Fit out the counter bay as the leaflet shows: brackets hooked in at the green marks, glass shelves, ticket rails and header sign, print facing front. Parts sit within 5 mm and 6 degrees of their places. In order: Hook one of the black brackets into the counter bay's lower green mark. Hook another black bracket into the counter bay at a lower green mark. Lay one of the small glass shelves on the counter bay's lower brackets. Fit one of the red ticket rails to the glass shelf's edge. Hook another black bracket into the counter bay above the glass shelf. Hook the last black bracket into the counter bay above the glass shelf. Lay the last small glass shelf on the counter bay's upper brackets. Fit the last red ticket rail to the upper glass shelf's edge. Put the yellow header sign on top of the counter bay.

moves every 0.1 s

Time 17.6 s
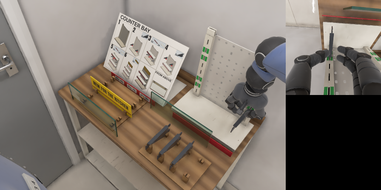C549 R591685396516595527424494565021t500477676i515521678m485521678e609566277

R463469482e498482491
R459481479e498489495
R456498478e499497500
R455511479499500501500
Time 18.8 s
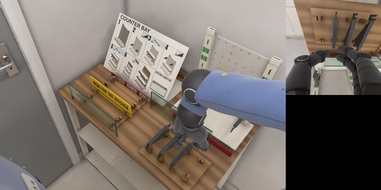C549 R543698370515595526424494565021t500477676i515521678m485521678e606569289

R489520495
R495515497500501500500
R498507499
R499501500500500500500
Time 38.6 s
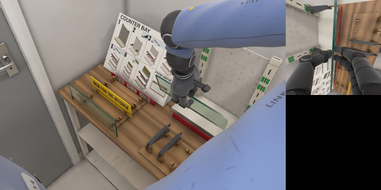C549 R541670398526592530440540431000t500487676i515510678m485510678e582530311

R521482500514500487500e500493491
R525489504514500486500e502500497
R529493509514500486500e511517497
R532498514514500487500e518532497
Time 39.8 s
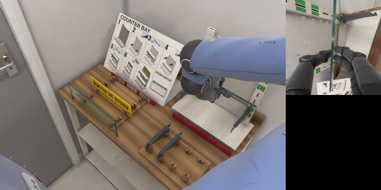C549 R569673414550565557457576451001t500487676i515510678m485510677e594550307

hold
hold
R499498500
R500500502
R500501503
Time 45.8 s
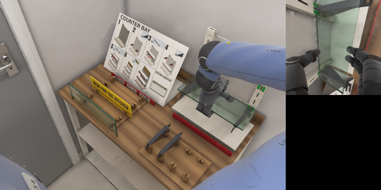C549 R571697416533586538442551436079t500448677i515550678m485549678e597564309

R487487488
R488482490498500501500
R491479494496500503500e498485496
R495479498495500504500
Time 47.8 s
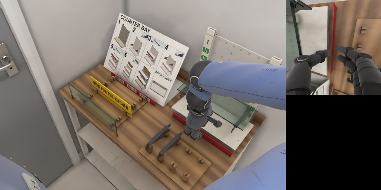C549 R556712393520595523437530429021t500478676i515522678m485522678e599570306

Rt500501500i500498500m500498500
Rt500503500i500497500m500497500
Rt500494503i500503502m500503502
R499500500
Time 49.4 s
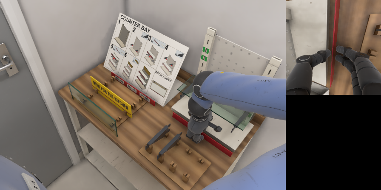C549 R560725397520595523438531428012t500482676i515516678m485516678e600580309

Rt500505500i500495500m500495500
Rt500505500i500495500m500495500
Rt500505500i500495500m500495500
Rt500505500i500495500m500495500
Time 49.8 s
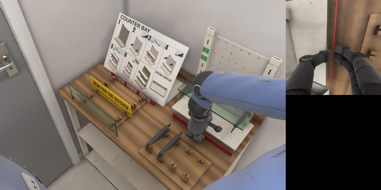C549 R560725397520595523438531428002t500487677i515511678m485511679e600580309

Rt500501500i500499500m500499500
Rt500507496i500494497m500494497
Rt500515492i500488494m500488494
Rt500520489i500484492m500484492
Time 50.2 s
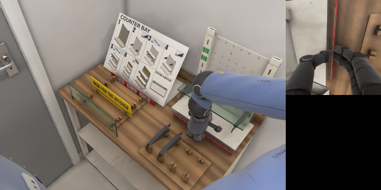C549 R560725397520595523438531428000t500489676i515510678m485510678e600580309

Rt500518491i500485493
R498497500t500518491
R495487497498500502500e499491500
R491475494495500505500
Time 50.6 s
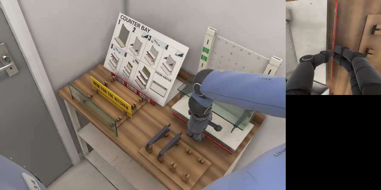C549 R559722396519596522437529428000t500490675i515509677m485509677e599578309

R489464491493500507500
R489459489492500507500
R491453489493500505500e499471490
R491451489495502504500e499469488
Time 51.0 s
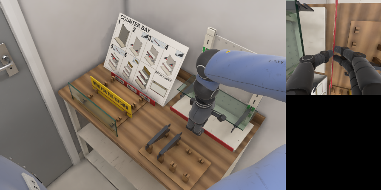C549 R555705392511599513435517426000t500490675i515509677m485509677e600567305

R491455490497508503500e498473490
R492461491498514502500
R493469493498517501500
R494475495498519501500
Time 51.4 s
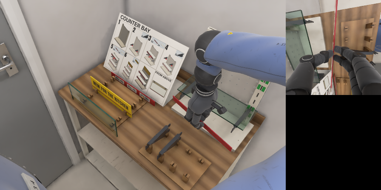C549 R552690388510599509421513440000t500490675i515509677m485509677e599557301

R493480496498520501500
R493482496499519501500
R494484496500519501500e499493498
R496485498500519502500
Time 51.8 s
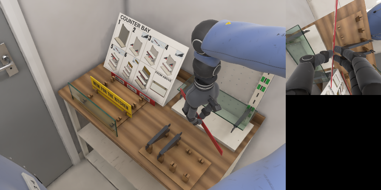C549 R550683386510599505407512464000t500490675i515509677m485509677e598554301

R497488500500519502500
R498492501500519501500
R498494502500519501500
R498494503501519501500
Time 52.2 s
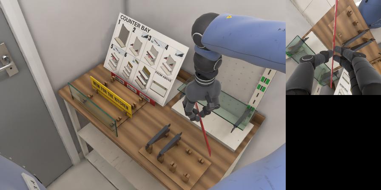C549 R550680386509600503401510488000t500490675i515509677m485509677e598554301

R499495502501519501500e501503500
R500495502501519501500e501502499
R500495502501519501500e499497500
R500495502501519501500e496487500
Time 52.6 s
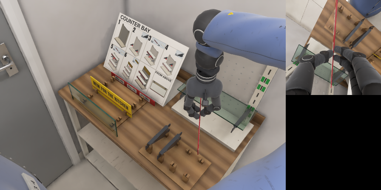C549 R550679388508600502402507520000t500490675i515509677m485509677e598553301

R499495502501519501500e496488501
R499494502501519501500e500497499
R499495501501519501500e503504497
R500495501501519501500e503505497
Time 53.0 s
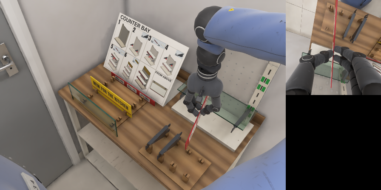C549 R551677388507600502411505546000t500490675i515509677m485509677e596550302

R499496502502519501500e503505497
R499495503502519501500
R499495503501519501500
R499495502501519502500
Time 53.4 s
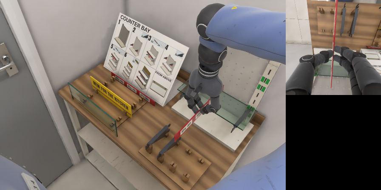C549 R551676389506600502428503569000t500490675i515509677m485509677e597552301

R500495502501519501500
R500494502501519501500
R499494502501519501500e500497498
R499495502501520501500e495485500
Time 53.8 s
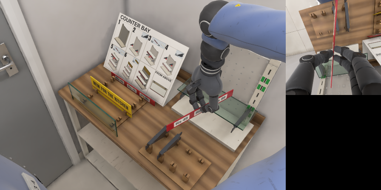C549 R551674390504600502450500586000t500490675i515509677m485509677e598552300

R499495502501519501500e496487499
R499494502502519501500e500498497
R500495501502519501500e504505495
R500495501501519501500e504506496
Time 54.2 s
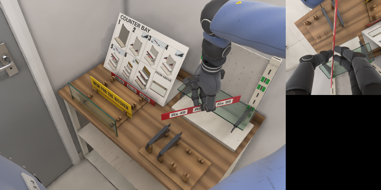C549 R551672391503600503476498597000t500490675i515509677m485509677e597549299

R499496502501519502500e503505497
R498496502501519502500
R499494502501519501500
R500495502501519501500
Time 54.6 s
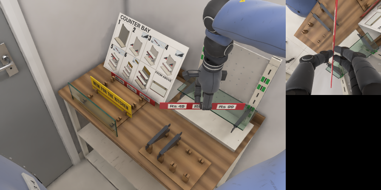C549 R552671392502600504504496600000t500490675i515509677m485509677e598550298

R501498503501519501500
R502501504501519500500
R504503506502519500500
R505506507502519500500e501508503
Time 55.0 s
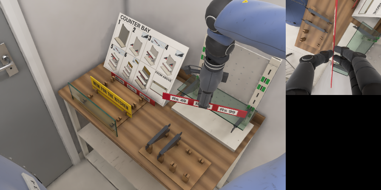C549 R553672394502600505532494595000t500490675i515509677m485509677e599553298

R506509508501519499500
R506511510501519499500
R507511510502518499500
R507512509502517499500
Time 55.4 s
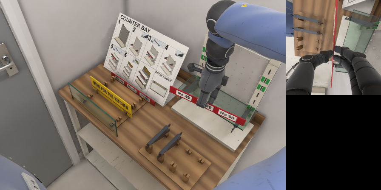C549 R557677398504600506556493583000t500490675i515509677m485509677e599557301

R507515510501513499500
R508517512501509499500
R507516510501505500500e499511508
R506512507e499508506
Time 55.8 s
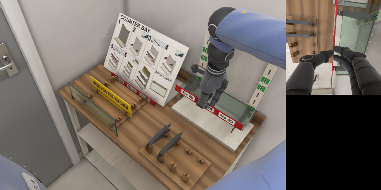C549 R560685403505600506565492575000t500490675i515509677m485509677e599563305

R503504504e500506503
hold
hold
hold
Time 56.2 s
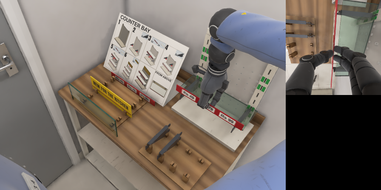C549 R561685403505600506565492575000t500490675i515509677m485509677e599563305

R499499500
R500501501
R500502501
R500503502
R500503502500501499500
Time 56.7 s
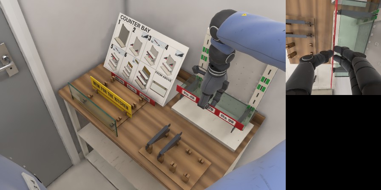C549 R561687404505600506565492575000t500490675i515509677m485509677e599564306

R500503502
R500502503
R500503502
R501503502
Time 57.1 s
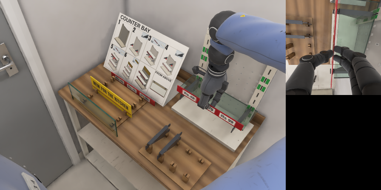C549 R562688405506600506566491575000t500490675i515509677m485509677e598565307

R500503502
R500502502
R499503501
R499504501
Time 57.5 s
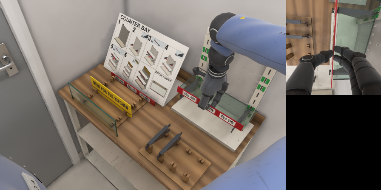C549 R563690406506600506566491575000t500490675i515509677m485509677e598567308

R499505500
R499505500
R499505499501500500500
R499504500
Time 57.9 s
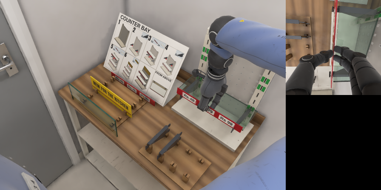C549 R563693406506600507566491575000t500490675i515509677m485509677e598569308

R499503500
R498503500500500500500
R498503500
R498503500e499501502
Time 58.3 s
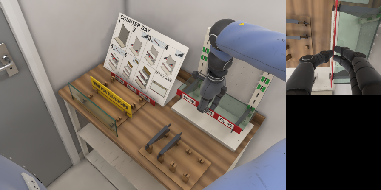C549 R563695406505600507566491575000t500490675i515509677m485509677e599570308

R499499500e500503501
R499498500
hold
hold
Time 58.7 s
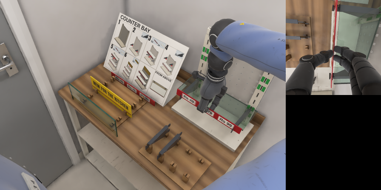C549 R563695406505600507566491575000t500489675i515509677m485509677e599570308

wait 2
Rt500513494i500489495m500488495
Rt500504498i500496498m500496498
Rt500499500i500501500m500501500
Rt500498500i500502500m500502500
Rt500497500i500503500m500503500
Rt500496500i500504500m500504500
Rt500490500i500511500m500511500
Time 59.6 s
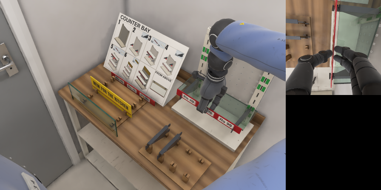C549 R563695406505600507566491575004t500485676i515512677m485512677e599570308

Rt500492501i500512501m500513501
Ri500512501m500513501
Ri500504501m500508501
R499498500
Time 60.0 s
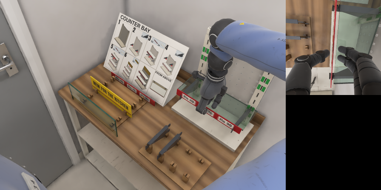C549 R563695406506600507566491575024t500478676i515524678m485525678e599570308

R499488500
R498478499500498500500i500499500m500498500
R494474496500493498500i500498500m500496500
R489477492499487497500m500495500
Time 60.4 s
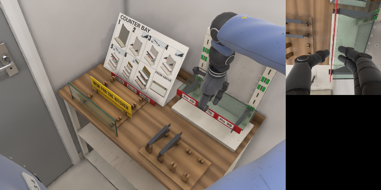C549 R562688405506600507562490578024t500478677i515523678m485525678e599566306

R485480490499483496500e497482498
R483482490499482496500e498483496
R483486489500482496500e498488497
R484491488499481496500e499491497
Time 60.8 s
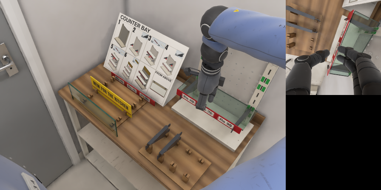C549 R556681401510599509540488591021t500478677i515522678m485521678e598559305

R484496488499481496500e499493498
R484500489499482496500e499494499
R484504489499482496500
R484506489499481496500
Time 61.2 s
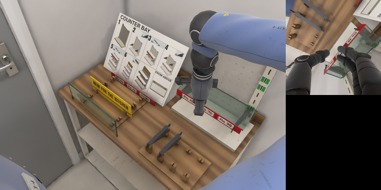C549 R550681396513598512514487598021t500478677i515521678m485521678e597556305

R484508488500481496500
R484508488500482496500
R484509488500482496500
R484510488499481496500e501503501
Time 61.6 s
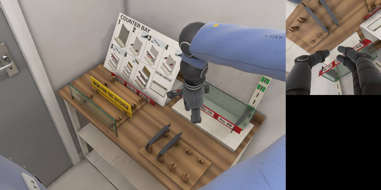C549 R544685391515598516486487598021t500478677i515521678m485521678e597556305

R484511488499481497500e501503500
R484510488500481496500
R484510488500482496500
R485509488500482496500
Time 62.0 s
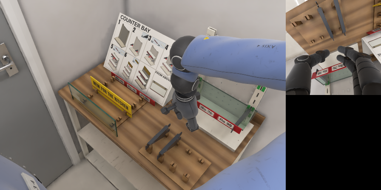C549 R538690386516597520459489590021t500478677i515521678m485521678e597557306

R485509488499481496500
R484510487499481496500e502505500
R484510488500482496500e502505500
R485510489500484497500
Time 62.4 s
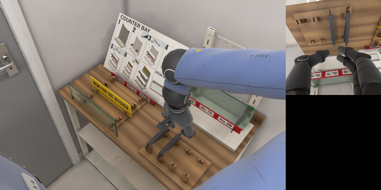C549 R532694381516596523435492576021t500478677i515521678m485521678e596559308

R489515492500487497500
R492521494500491498500
R496520497
R498514499500499500500
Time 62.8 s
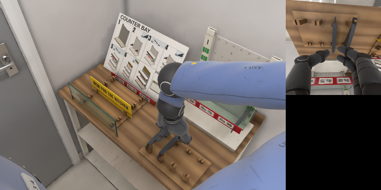C549 R529702378515595526425494566021t500478677i515521678m485521678e597566309

R499507500
hold
hold
hold
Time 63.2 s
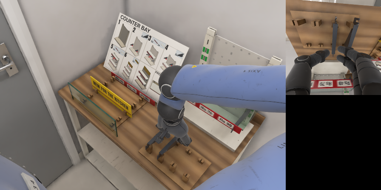C549 R529704378515596525425494566021t500478677i515521678m485521678e597567310

R498509500e501507501
R498518500e502514502
R498524501500499500500e502519503
R498524501e502522503
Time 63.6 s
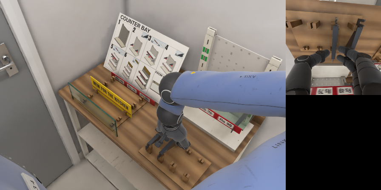C549 R529712379515596525425494565021t500478677i515521678m485521678e597572312

R498519500
R497513499
R498506500
hold
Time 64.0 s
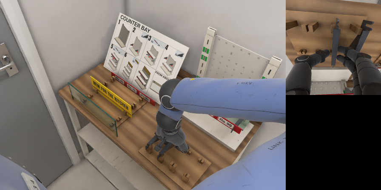C549 R529717379515596526425494565021t500478677i515521678m485521678e597577313

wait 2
Rt500505500i500495500m500495500
hold
Rt500505500i500494500m500495500
Rt500505500i500494500m500495500
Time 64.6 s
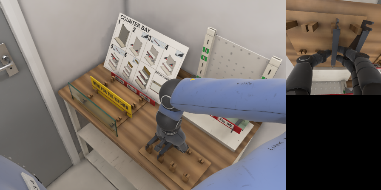C549 R529717379515596526425494565012t500482677i515517678m485517678e597577313

R499499500500500499500t500505500i500494500m500495500
Rt500505500i500494500m500495500
Rt500505500i500494500m500495500
Rt500505500i500495500m500495500
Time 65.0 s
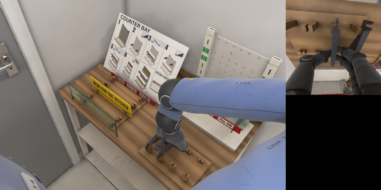C549 R529717379515595526425494565002t500487677i515511679m485512678e597577313

Rt500503498i500496498m500497498
Rt500511494i500490495m500492496
R499493500t500518490i500485492m500486493
R499481499t500520490i500483492m500485493
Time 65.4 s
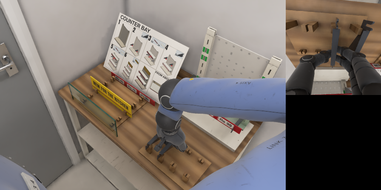C549 R529717379515595526425494565000t500489676i515510678m485510678e597577313

R500469500e501477491
R501462501e500471490
R508460503e503473483
R520463505e509476471
